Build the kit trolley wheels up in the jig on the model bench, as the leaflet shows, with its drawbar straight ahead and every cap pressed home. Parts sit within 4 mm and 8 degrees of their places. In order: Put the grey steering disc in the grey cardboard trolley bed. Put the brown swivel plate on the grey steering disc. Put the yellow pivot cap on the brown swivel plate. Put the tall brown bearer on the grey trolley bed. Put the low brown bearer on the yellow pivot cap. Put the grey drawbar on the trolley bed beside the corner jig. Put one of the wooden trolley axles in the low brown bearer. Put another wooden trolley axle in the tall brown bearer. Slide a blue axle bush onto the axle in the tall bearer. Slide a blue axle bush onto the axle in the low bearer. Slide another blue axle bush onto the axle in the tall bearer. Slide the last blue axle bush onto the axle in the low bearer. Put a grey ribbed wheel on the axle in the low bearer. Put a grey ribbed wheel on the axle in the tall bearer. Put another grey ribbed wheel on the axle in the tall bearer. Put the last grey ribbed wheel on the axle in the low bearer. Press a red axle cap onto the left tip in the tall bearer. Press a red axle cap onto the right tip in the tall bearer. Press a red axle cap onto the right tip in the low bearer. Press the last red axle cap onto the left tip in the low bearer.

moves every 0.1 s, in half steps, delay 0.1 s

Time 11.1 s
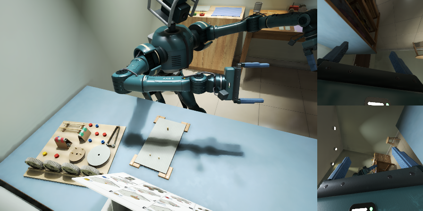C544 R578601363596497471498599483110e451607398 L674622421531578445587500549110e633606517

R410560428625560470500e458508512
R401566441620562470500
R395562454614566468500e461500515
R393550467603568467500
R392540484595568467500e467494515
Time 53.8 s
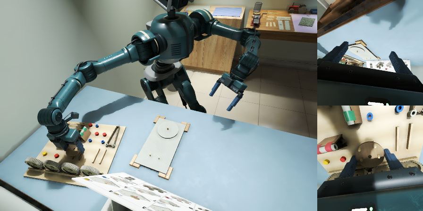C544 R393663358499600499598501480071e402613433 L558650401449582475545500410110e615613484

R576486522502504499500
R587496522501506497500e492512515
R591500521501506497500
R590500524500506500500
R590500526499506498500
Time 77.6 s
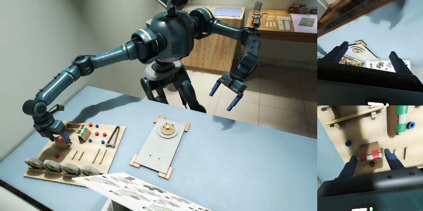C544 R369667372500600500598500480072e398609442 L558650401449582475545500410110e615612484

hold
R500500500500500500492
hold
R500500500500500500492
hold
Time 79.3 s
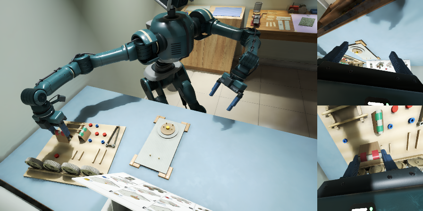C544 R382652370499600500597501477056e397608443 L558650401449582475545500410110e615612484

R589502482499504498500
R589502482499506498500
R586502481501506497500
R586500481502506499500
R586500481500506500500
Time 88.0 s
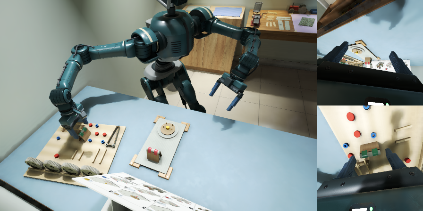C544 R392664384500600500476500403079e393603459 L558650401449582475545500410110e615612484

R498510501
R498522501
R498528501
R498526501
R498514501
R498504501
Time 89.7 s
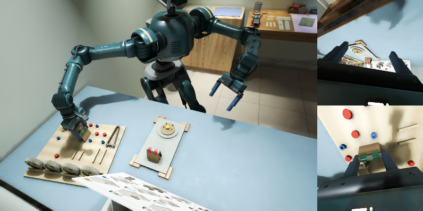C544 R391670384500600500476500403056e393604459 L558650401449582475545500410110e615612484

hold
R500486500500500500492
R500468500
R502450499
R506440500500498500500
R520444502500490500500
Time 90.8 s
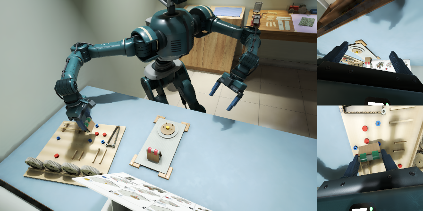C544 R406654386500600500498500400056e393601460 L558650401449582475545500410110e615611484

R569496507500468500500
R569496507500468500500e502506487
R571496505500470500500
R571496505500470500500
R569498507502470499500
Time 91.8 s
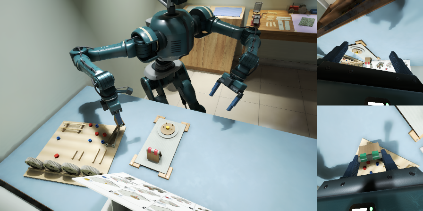C544 R442653389500600500552500415056e396602448 L558650401449582475545500410110e615611484

R571498506502470499500
R577500503500470500500
R580502500499472498500
R583502496499472498500
R588502493500472500500
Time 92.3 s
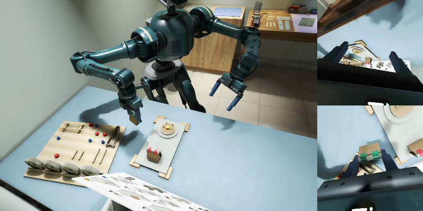C544 R462653390500600500573500432056e402603433 L558650401449582475545500410110e615611484

R590502492500472500500
R590502492499474498500
R587502491499474498500
R585506491499474498500
R579512491500476500500
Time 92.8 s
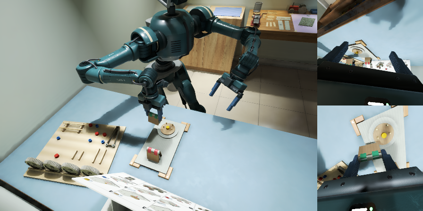C544 R486653388500600500588500452056e416605414 L558650401449582475545500410110e615611484

R559526494500484500500
R536538495500492500500
R517536494
R510528497
hold
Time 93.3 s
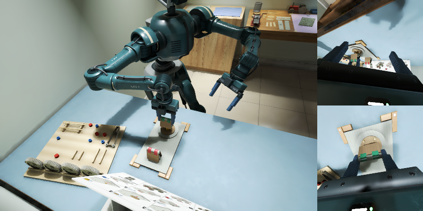C544 R495661386500600500591500459056e423608408 L558650401449582475545500410110e615611484

hold
R500500500
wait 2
R500502500
hold
R499504498499498498500
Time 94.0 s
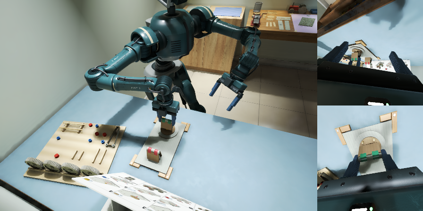C544 R495662386500600500591500458056e424608408 L558650401449582475545500410110e615611484

R501504497
R502506499
R502508499
R500508500
R500508500
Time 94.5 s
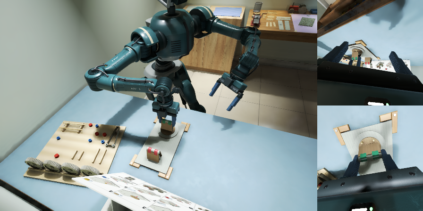C544 R495664386501600500591499459056e423608408 L558650401449582475545500410110e615611484

R500506500
R500506500
R500506500
R500506500
R500506500
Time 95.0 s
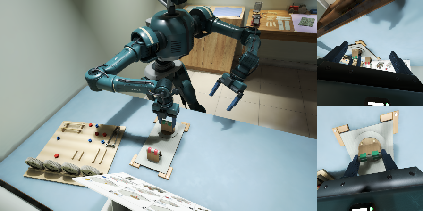C544 R495665386501600500591499459056e423609408 L558650401449582475545500410110e615611484

R500506500
hold
R500504500
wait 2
R500504500502500499515
R500502500502500499520
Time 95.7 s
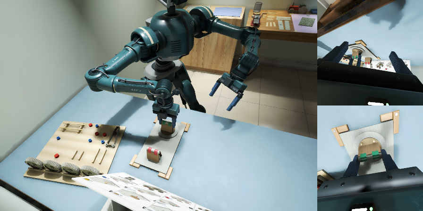C544 R495666386501600500591499459056e424609408 L558650401449582475545500410110e615611484

R500500500500500500500
hold
R500498500
hold
hold
R500482500
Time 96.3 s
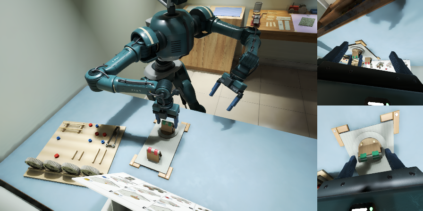C544 R495666386501600500591499459076e424609408 L558650401449582475545500410110e615611484

R498464501500500500503
R489448499
R474444498500498500493
R443460499500494500500
R412482501500492500500
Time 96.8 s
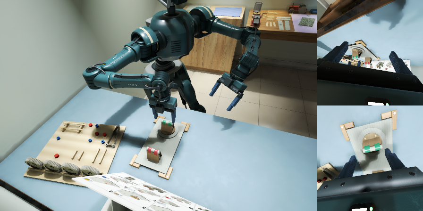C544 R489655386501600500592499461070e419606412 L558650401449582475545500410110e615611484

R397496500501490502495
R394498498501490502500e437494573
R396498496501490502495
R396500491500490500492
R402510477500492500500e466494557
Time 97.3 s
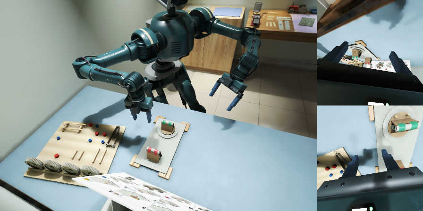C544 R462654385501600500595499470057e403603431 L558650401449582475545500410110e615612484

R406522463501492502500
R409528454499492503500
R409530452499492503496
R411530453500490500500
R416532455500490500500e498504501
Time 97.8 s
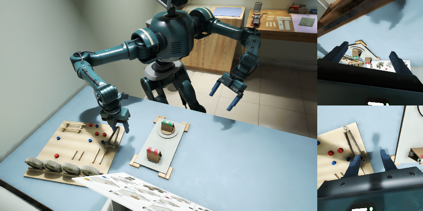C544 R438661373500600500597500477053e400602438 L558650401449582475545500410110e615612484

R436540466
R460546479498496501500
R479542494
R491532499498500501503
R498518501
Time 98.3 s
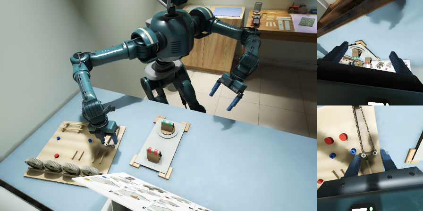C544 R427671369500600500598500480053e400603437 L558650401449582475545500410110e615612484

hold
R501500502500500500496
R500500500
hold
hold
hold
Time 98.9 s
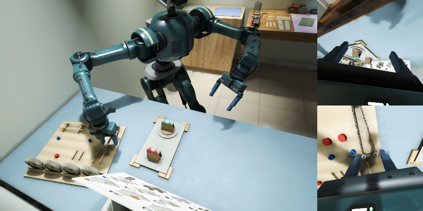C544 R427672369500600500598500480052e400603437 L558650401449582475545500410110e615612484

hold
R498502501
R496506501
R496510501
R498510501
R500510500
R500510500
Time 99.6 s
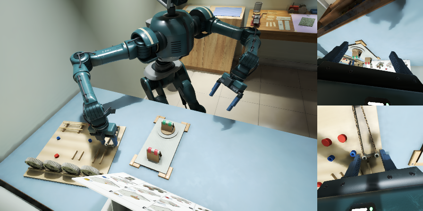C544 R427674369500600500598500480052e400603437 L558650401449582475545500410110e615612484

R500510500
R500508500
R500506500
R500504500
hold
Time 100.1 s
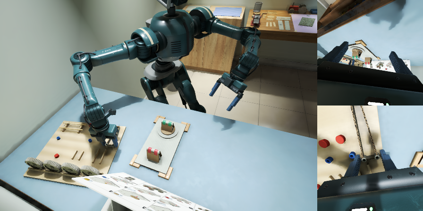C544 R427676369500600500598500480052e400603437 L558650401449582475545500410110e615612484

hold
hold
R500500500500500500493
hold
R500500500500500500493
hold
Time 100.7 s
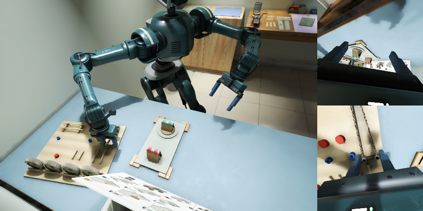C544 R427676369500600500598500480047e400603437 L558650401449582475545500410110e615612484

R500500500500500500493
R500500500500500500504
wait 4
R500486500
R500470500
R500448500
R505436503
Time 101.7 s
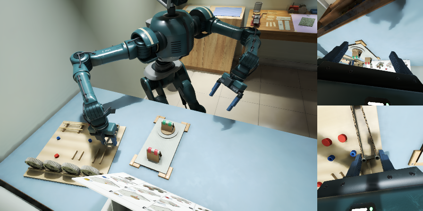C544 R427670369500600500598500480046e399602438 L558650401449582475545500410110e615612484

R516438512500502500500
R530450522e496506508
R549470535503504501500
R565486544502508499500
R571496551500508500500
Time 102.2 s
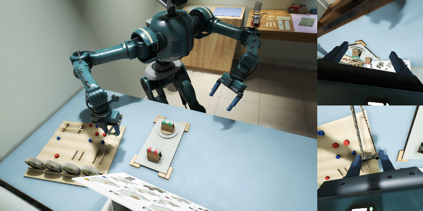C544 R437659376500600500597500477046e398602440 L558650401449582475545500410110e615612484

R570496553500508500500
R569496551502506499500
R571496551502506499500
R573496550502508499500
R573494550502508499500
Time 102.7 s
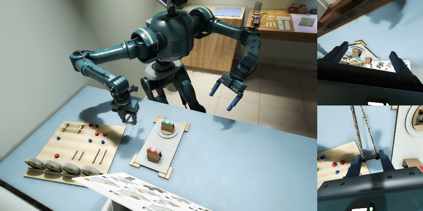C544 R455658389499600500595501470046e399602438 L558650401449582475545500410110e615612484

R570496549499508498500e512510473
R571498544499506498500
R577502530500506500500
R583508515502506499500
R585512504502506499500
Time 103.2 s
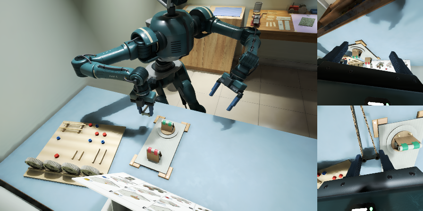C544 R475658399499600500593501464046e406604426 L558650401449582475545500410110e615611484

R585514498499506498500
R585514491499506498500
R580516489499506498500
R560524485500504500500
R539532483
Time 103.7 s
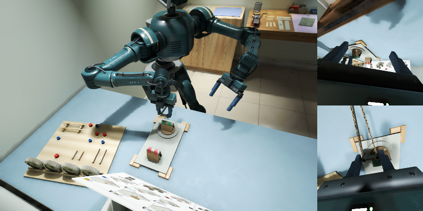C544 R496662397500600500591501460046e422608409 L558650401449582475545500411110e615611484

R522530483
R510524486
R503514491
hold
R500500500
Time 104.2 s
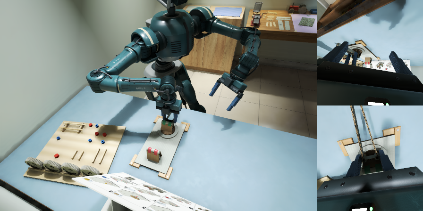C544 R499668394500600500591500460046e425610407 L558650401449582475545500410110e615611484

hold
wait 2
R499502498498502501500
R499504498
R499506498
R499506498499500498500
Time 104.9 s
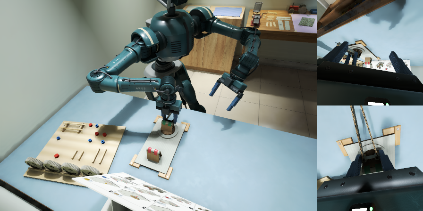C544 R499668394500600499591500459046e425610407 L558650401449582475545500410110e615611484

R499506498
R500506500
R500508500
R500508500
R500508500
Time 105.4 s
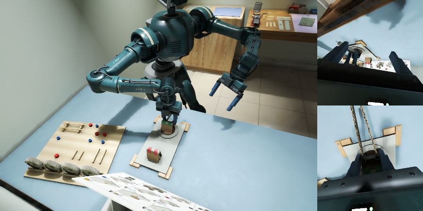C544 R499670394500600499591499459046e425610407 L558650401449582475545500410110e615611484

R500508500
R500508500
R500506500
R500506500
hold
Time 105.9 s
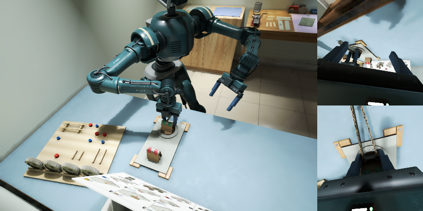C544 R499672393500600499591499459046e425611407 L558650401449582475545500410110e615611484

R501502502
hold
R500502500
hold
hold
R500502500500500500514
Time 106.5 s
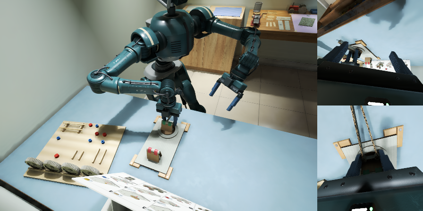C544 R499672394500600499591499459046e425611407 L558650401449582475545500410110e615611484

R500502500500500500512
hold
hold
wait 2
R500482500
R500462500
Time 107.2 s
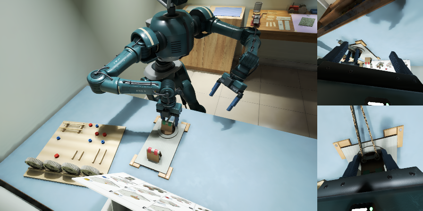C544 R499671394500600499591499459058e425611407 L558650401449582475545500410110e615611484

R501438502
R497424503500502500503
R478428503499508503500
R450446501497514503493
R422468500495522504500
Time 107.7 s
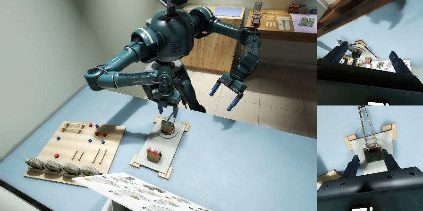C544 R494655394499600498589500454059e421607410 L558650401449582475545500410110e615611484

R404484502496528506500
R396492502496530506494
R393494501496530506500e434492582
R393494501494530506496
R393492501494530506493
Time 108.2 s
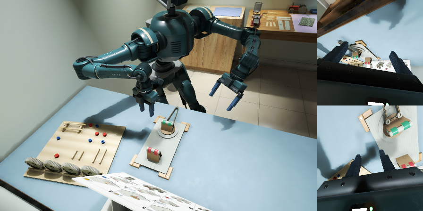C544 R467652394494600494573500432044e403604430 L558650401449582475545500410110e615612484

R393492501494530506500e457496587
R393496501494532508497
R399502501495532512500
R410506500496530514497
R415508498497530516500e491494537
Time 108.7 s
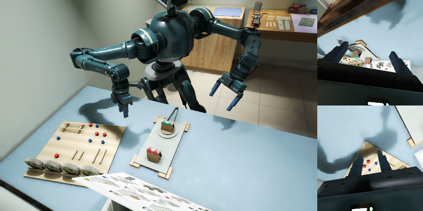C544 R440651394484598492552501414035e395602450 L558650401449582475545500410110e615612484

R417510495497532518500
R418512495497532518500
R417510497497532518495
R419508497495532518500
R420508499495532518497e498496513
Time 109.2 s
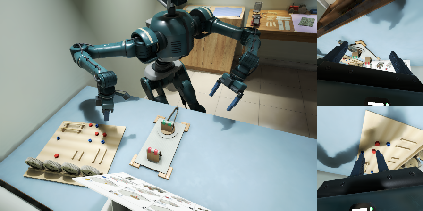C544 R418654393467594496524505403030e394599457 L558650401449582475545500410110e615612484

R420510499497532518500
R417510497497532518500
R419508497497532518500
R422508498495532518495
R422510500495530518500
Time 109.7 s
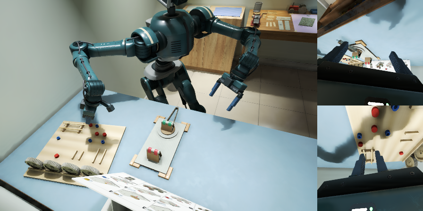C544 R397656393452588506494503400022e394598457 L558650401449582475545500410110e615611484

R427518500497528516500
R446534503497518509500e500506494
R465546503497508505500
R482544504499502503500
R490534503
